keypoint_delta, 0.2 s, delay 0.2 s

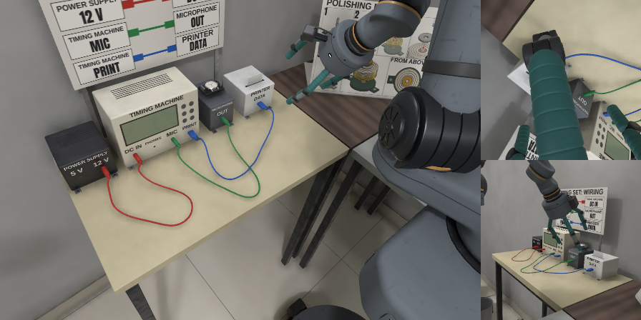R 187 446 677, -34 82 46, 49 57 -66, 128. Camera 633, 5 75 66, 100 -7 0

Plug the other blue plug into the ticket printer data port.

done
